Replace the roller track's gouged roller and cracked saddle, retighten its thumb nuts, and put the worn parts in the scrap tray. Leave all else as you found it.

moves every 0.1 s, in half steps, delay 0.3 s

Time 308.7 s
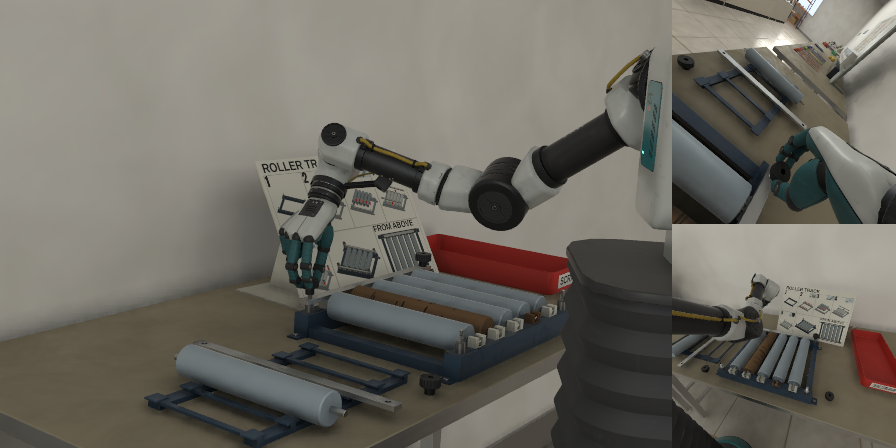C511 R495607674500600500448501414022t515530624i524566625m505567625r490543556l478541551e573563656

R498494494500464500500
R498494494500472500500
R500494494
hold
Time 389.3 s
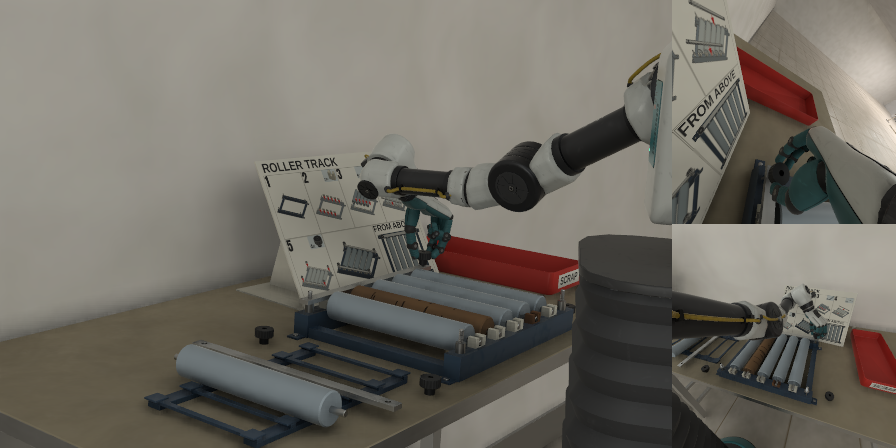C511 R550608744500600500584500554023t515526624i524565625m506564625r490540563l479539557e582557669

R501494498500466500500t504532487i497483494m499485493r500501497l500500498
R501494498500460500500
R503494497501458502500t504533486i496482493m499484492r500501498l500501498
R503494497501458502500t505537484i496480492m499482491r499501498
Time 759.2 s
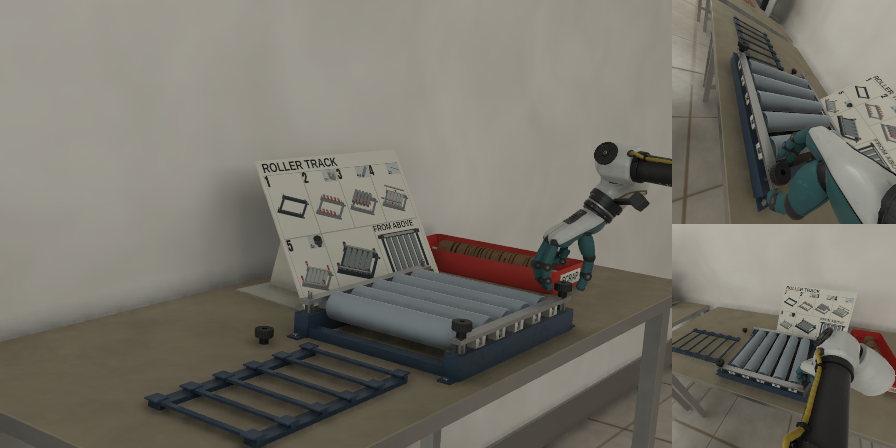C511 R610609697500600500401500485047t515515624i524578625m506578625r490540566l479539560e674550635

Rt500505500i500495500m500495500
Rm500495500
Rt500504500i500495500m500495500
Rt500503500i500495500m500495500
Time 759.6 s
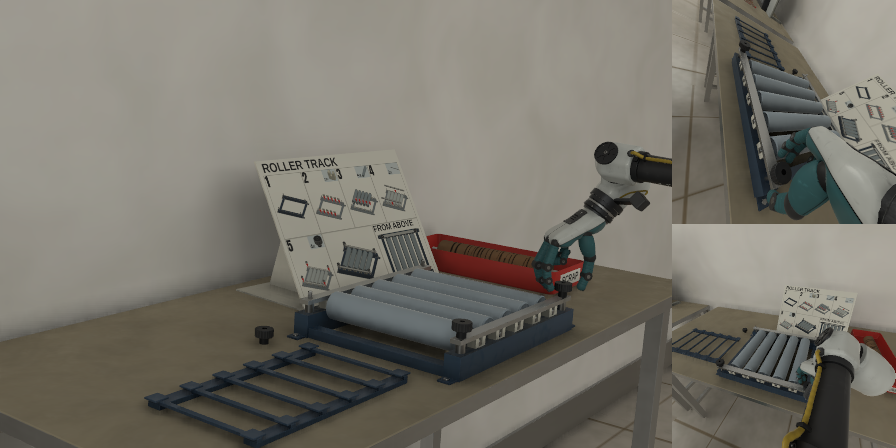C511 R610609697500600500401500485045t515516624i524577625m506577625r490540566l479539560e674550635

Rt500503500i500495500m500495500
Rt500503500i500495500m500495500
Rt500504500i500495500m500499500
Rt500504500i500495500
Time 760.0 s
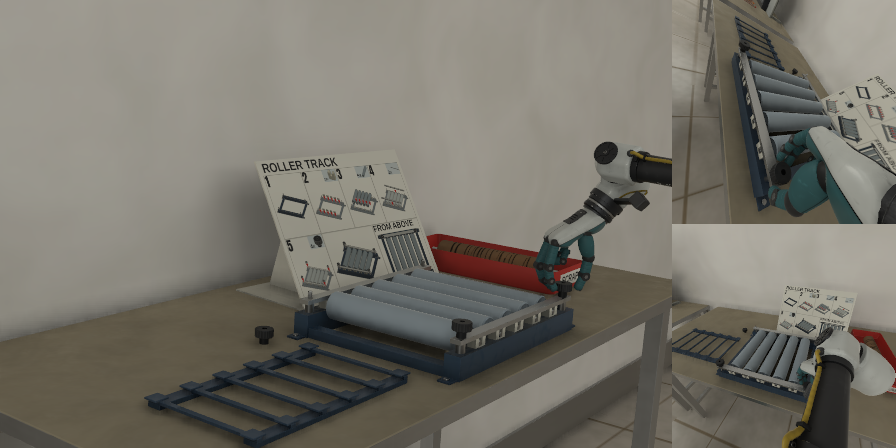C511 R610609697500600500401500485033t515521624i524570625m506570625r490540566l479539560e674550635

Rt500504500i499500500m500501499
Rt500504500i500501500
Rt500510498i499493498m500493498r500500499l500500499
Rt502524492i498484495m499485495r500500497l500500498
Rt504536484i497477492m499479492l500500497
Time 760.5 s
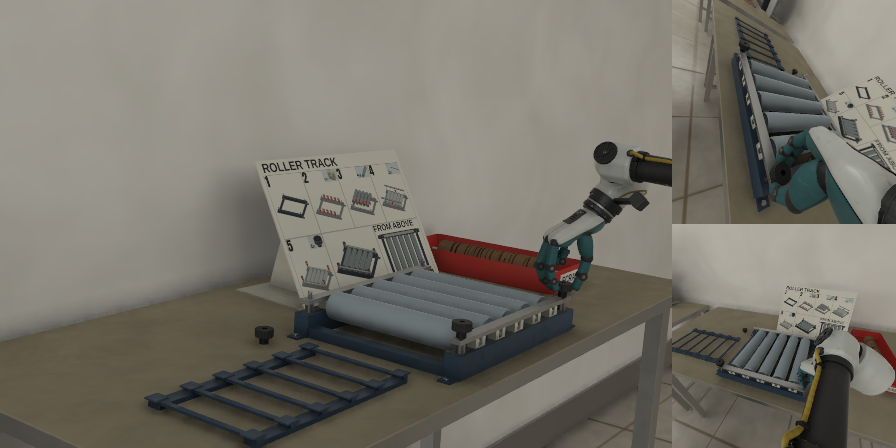C511 R610609697500600500401500485027t515526624i524567626m506569625r490540566l479539560e674550635

Rt504537483i497478492r500500497
Rt503529488i497483494m499485494r500500497l501501497
Rt502526490i497485495m499486495r500500497
Rr500500497l501501498
Rt503529489i498483494m500485494r500500497l500500498
Rt503533486i497481493m500483493l500500498
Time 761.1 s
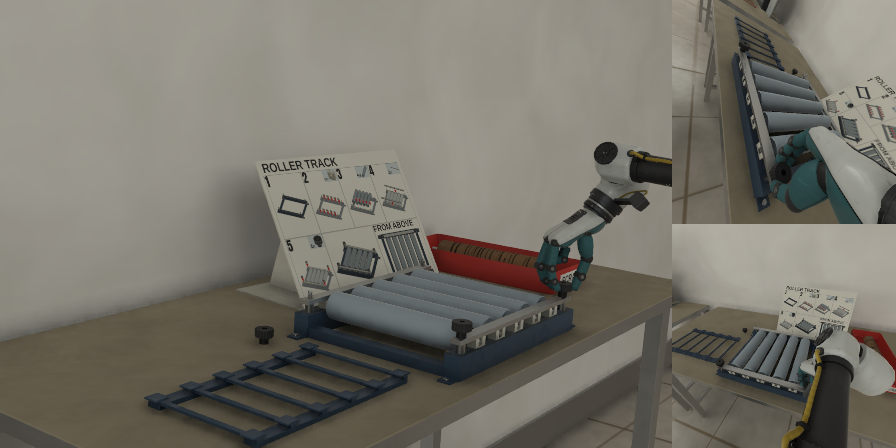C511 R610609697500600500401500485023t516528624i524565625m506567625r490540562l479540556e674551635

R501496498500504500500t504536483i497479492m500481491r500501497l500500498
R501496498500514500500t503534484i497480492m500482492l500501498
R501496498502528499500t504537483i497479492m499481492
R503496497502544499500t503533486i497481493m499482493r500501499
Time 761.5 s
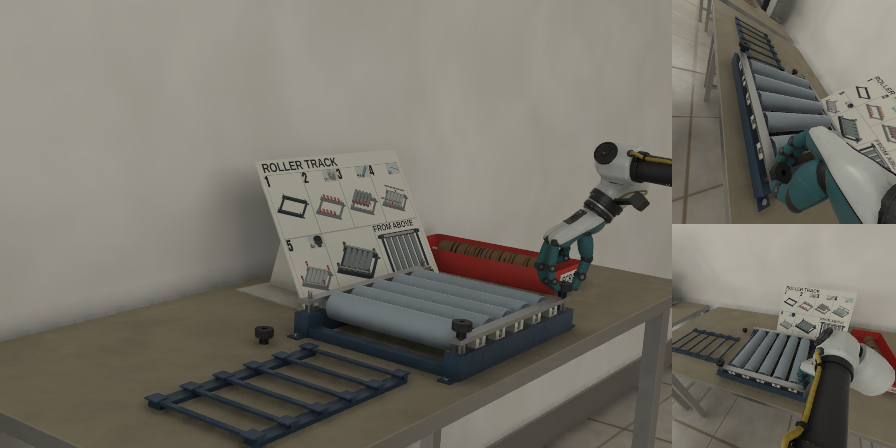C511 R610609697500600500401500485022t515528624i524565625m506567625r490540559l479540553e674551635

R502496499500552500500t505536483i496480492m499481491l500501499
R502496499500550500500m499480491r499501499
R502496499500538500500t509536483r499501499
hold
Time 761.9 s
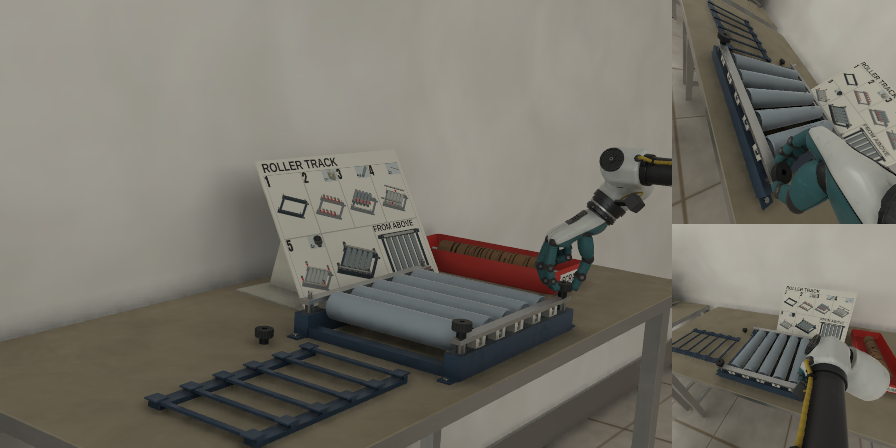C511 R610609697500600500400500505022t512529623i525564625m507568625r490541557l479541551e681548635

hold
hold
R502496501501516498500t511536483i496480492r500501500
R502496501501530498500
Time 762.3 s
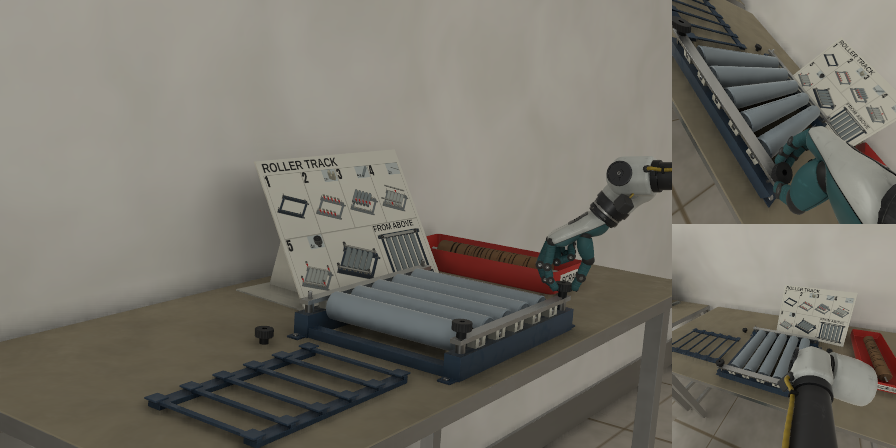C511 R610609697500600500403500525021t511529623i524564625m506568625r490542556l478542551e687544635

R502496501502538499500
R502496501500536500500
R502494501500526500500
Rt512536483
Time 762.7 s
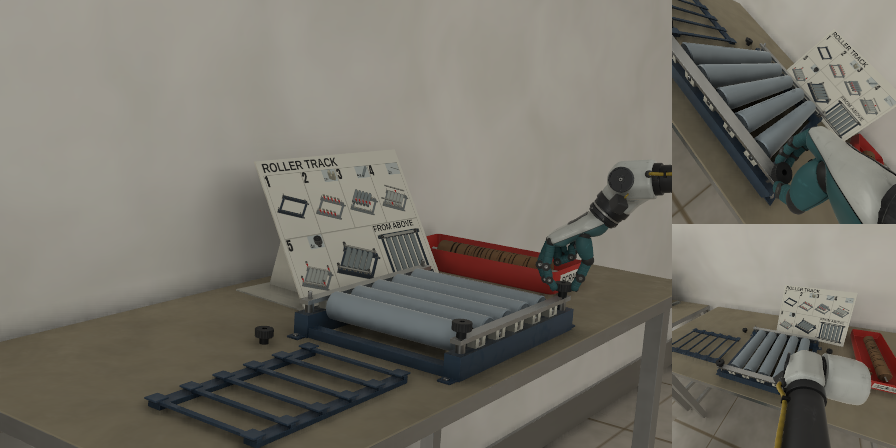C511 R610609697500600500407500536022t512529623i524564625m506568625r490543556l478542551e689543635

hold
hold
R504496501501516498500
R504496501501530498500t513537483
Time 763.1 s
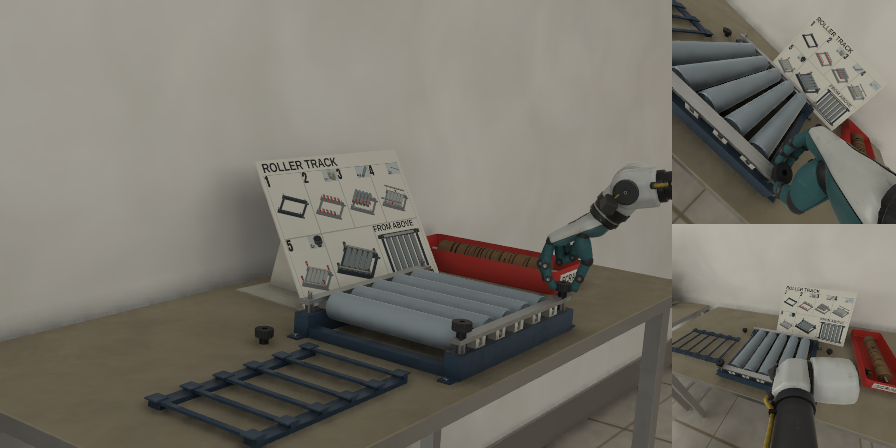C511 R610609697499600499412500548021t511529623i524564625m506568625r490543556l478542551e691542634

R504494501502538499500
R504494501500538500500
R504494501500526500500
Rt515537482m499479490
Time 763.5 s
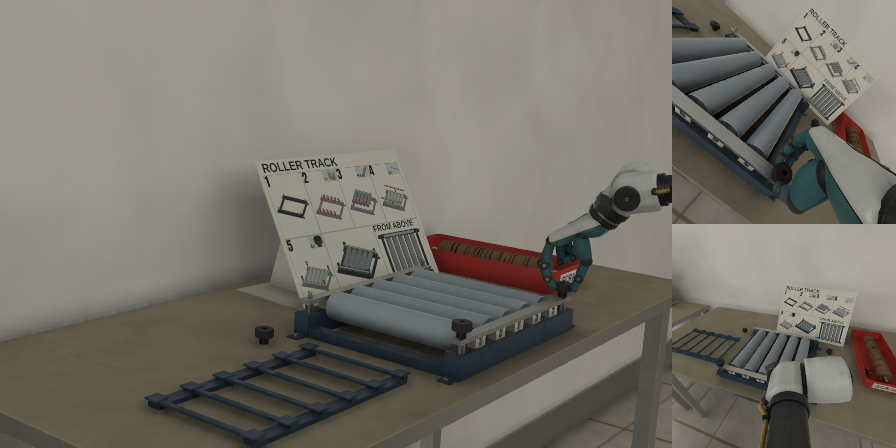C511 R610609697500600500418500557022t511529623i524564625m506568625r490543556l478542551e691542634

R505494503502506499500
hold
hold
hold
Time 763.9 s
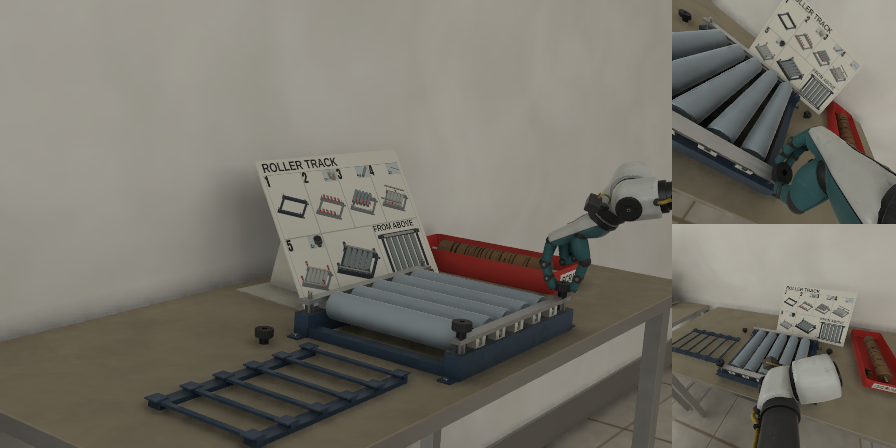C511 R610609696499600500426500567021t511529623i524563625m505568625r490543556l478542551e692544633

R504494501499518498500
R504494501499532498500t516537482i496479492
R506496500499540498500
R506496500502538499500
R506496500502528499500
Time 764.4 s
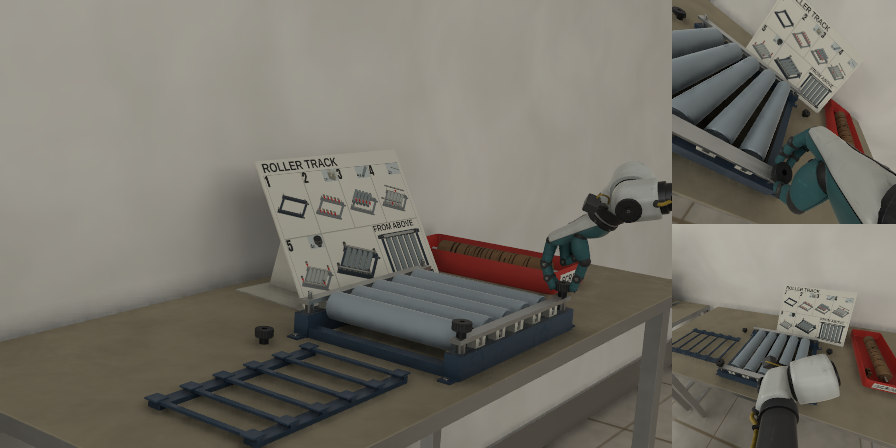C511 R610609697499600500429500571021t511529623i524564625m504567625r490543556l478542551e692545632

R509496504501516498500t508534483
Rt492517491i498484493m502482492
R515494496t492509496i498481492m502481492
hold
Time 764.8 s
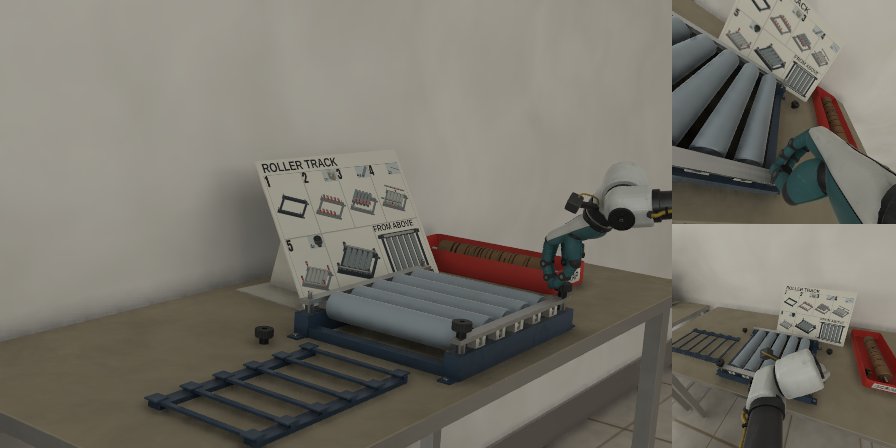C511 R608609697499600500444499583000t528554614i522559624m503565624r490543556l478542551e690551630

R515494494t492505499i499484494m500484494r500500501l500500501
R512492493t492488506i502498499m499497498r500498503
R510492491t488467510i502514501m500511500r500497506l501498505
R510492491t487460510i502519501m500515501r500498508l501497507
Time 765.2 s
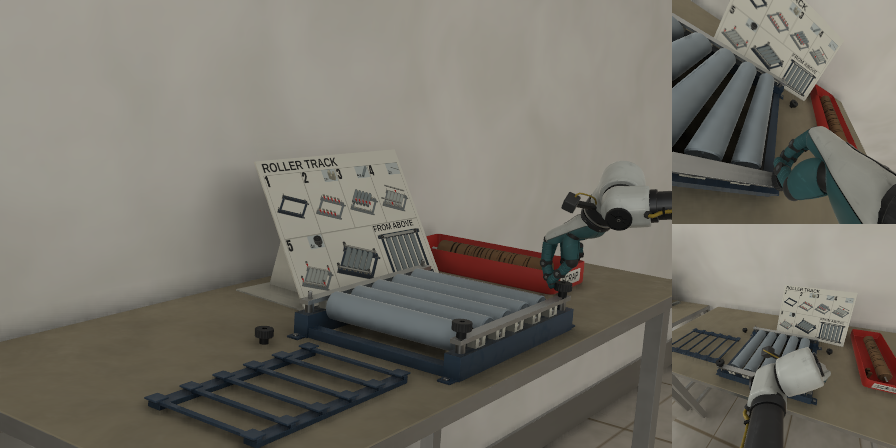C511 R608609697499600500445499584000t528555614i521559624m507563624r490543556l478542551e690552630

R512496493499504498500t485456508i501519500m499515500l501498506
R512504497499506498500t484463502i501509500m499508500r500500504
R502500499500518500500t494488500i500502500m500502500l500500502
R498498501500534500500t500503500
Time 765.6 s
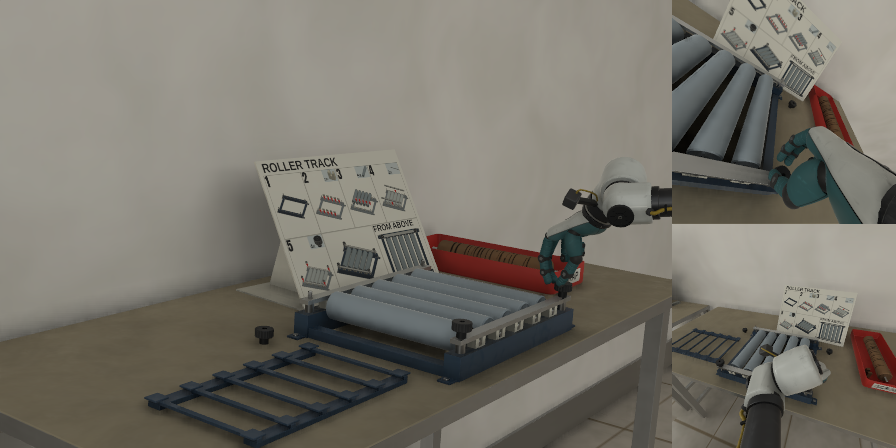C511 R609608696500600501446499584031t522528623i523574626m507575625r490540563l479539557e690551630

R495498497500550500500t503509501
R497498497500560500500
R499498498500566500500
R500500500499568498500t501501500
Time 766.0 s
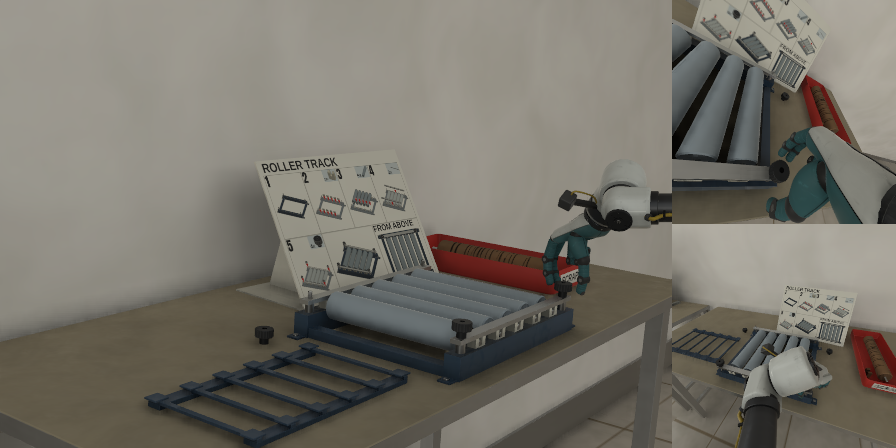C511 R610609697500600500459500591054t513510624i524579625m507579625r490540566l479539559e689555629

R500500500499568498500
R498500501499566498500
R499500498501558498500
R499498498501546498500
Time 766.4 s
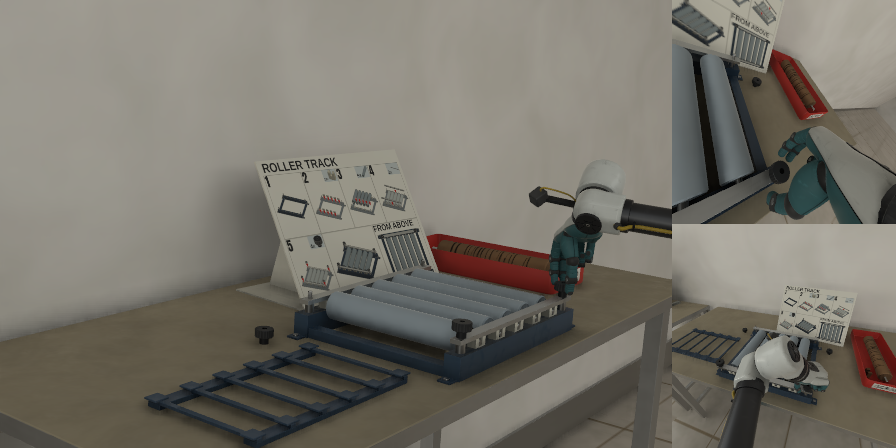C511 R610609697499600500501500600049t515515624i524579625m507579625r490540566l479539559e677568623

R499498496500530500500
R499496498500514500500
hold
hold
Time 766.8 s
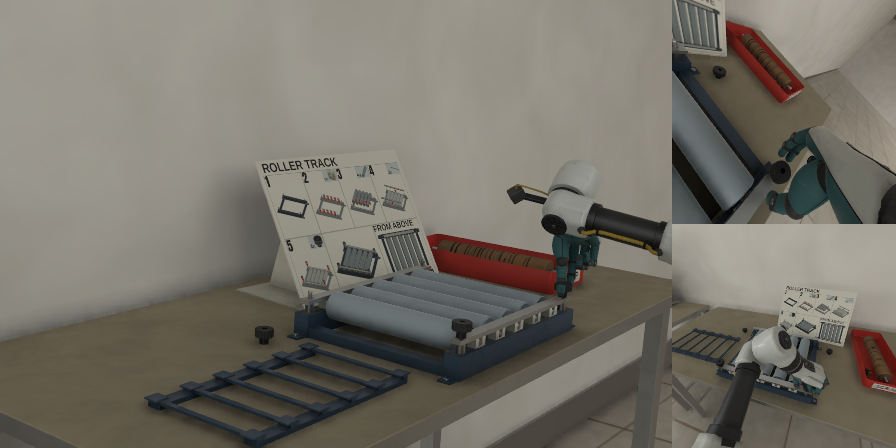C511 R610609697500600500536500593049t515515624i524579625m507579625r490540566l479539559e662574619

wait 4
R500498500
hold
hold
hold
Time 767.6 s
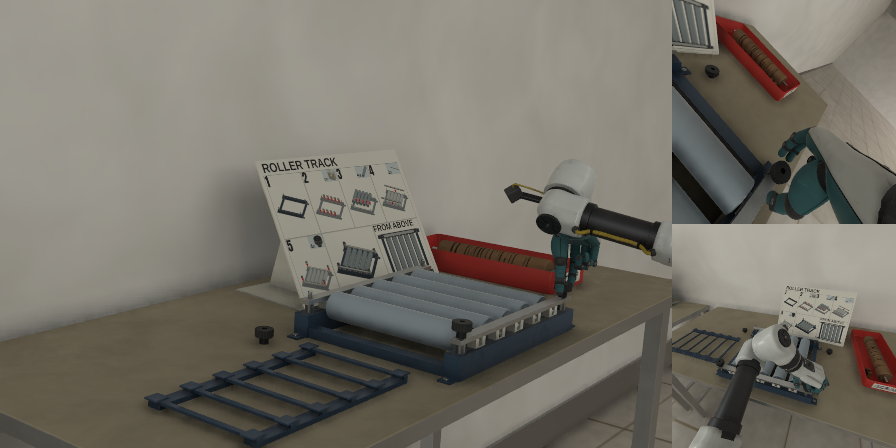C511 R610609697500600500539500592049t515515624i524579625m507579625r490540566l479539559e659574619

R502496499t500505500i500495500m500495500
hold
Ri500495500m500495500
Rt500504500i500495500m500495500
Rt500504500i500495500m500495500
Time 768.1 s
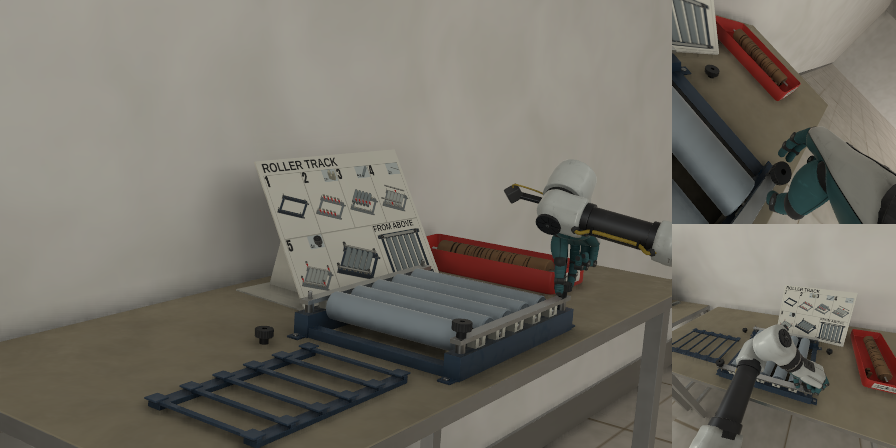C511 R610610697500600500539500592047t515515624i524578625m507578625r490540566l479539559e659574619

Rt500504500i500495500m500495500
Rt500504500i500495500m500495500
Rt500505500i500495500m500495500
Rt500505500i500495500m500495500
